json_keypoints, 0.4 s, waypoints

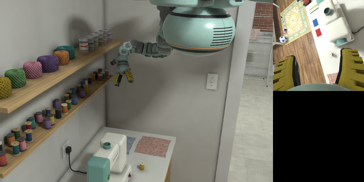R 346 216 547, -59 27 -76, 75 53 -39, 67. Camera -1078 975 1109, 80 -48 -35, -50 -86 2
{"arm": {"points": [416.8, 183.5, 638.5, 313.5, 192.6, 564.1, 379.1, 239.2, 530.0]}}

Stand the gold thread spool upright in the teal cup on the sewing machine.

{"arm": {"points": [376.9, 148.8, 514.8, 283.4, 134.0, 423.6, 342.7, 222.4, 411.5]}}
